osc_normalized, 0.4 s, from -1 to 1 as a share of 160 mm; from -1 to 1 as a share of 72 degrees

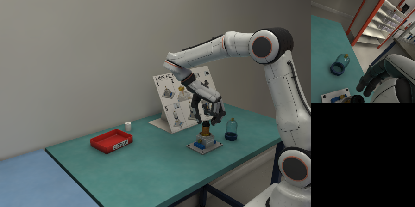R 522 -116 130, -1 -3 -100, -74 -67 3, 38, tips 22 37 176, 34 96 178, 9 96 178, -14 57 94, -30 55 84. Base. Camera -217 821 614, 71 -62 -33, -66 -76 0

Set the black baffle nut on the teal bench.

[0.009, 0.002, 0.004, 0.003, -0.004, -0.644, 0.45, 0.000, 0.000, 0.000, 0.000, 0.000, 0.000, 0.000, 0.000, 0.000, 0.000, 0.000, 0.000, 0.000, 0.000, 0.000, 0.000, 0.000, 0.000]
